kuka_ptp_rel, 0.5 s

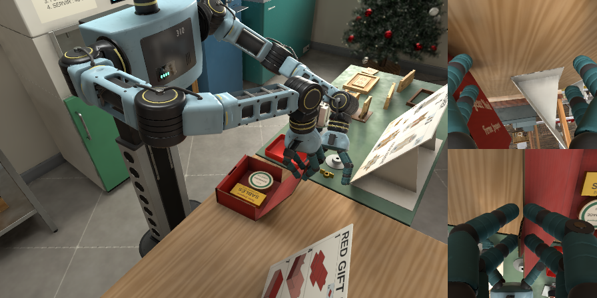R joints 89 12 -96 74 -96 80 62, 544 -12 1026, 14 1 -99, -99 -3 -14, 3, tips 19 -11 131, 19 9 131, -19 10 131, -19 -11 131. L joints 48 30 -53 66 -91 64 13, 578 106 923, 12 -64 -76, 99 2 14, 98, tips 18 58 131, 19 -57 131, -19 -57 131, -19 57 131. Torso joints 800. Base. Camera 718 -563 1578, -47 60 -65, 82 57 -6

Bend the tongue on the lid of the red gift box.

R: PTP_REL {A1 0.60, A2 1.68, A3 -1.68, A4 5.17, A5 -4.88, A6 -2.91, A7 4.66}
R: GRIP(0.0)
R: SET_thumb({thumb_x 0.0, thumb_y 8.7, thumb_z -3.6})
R: SET_index({index_x 0.0, index_y -14.0, index_z -7.0})
R: SET_middle({middle_x 0.0, middle_y -12.7, middle_z -5.9})
R: SET_ring({ring_x 0.0, ring_y 13.0, ring_z -5.8})
L: PTP_REL {A1 0.71, A2 -2.16, A3 0.01, A4 -4.77, A5 0.36, A6 -0.32, A7 -3.16}
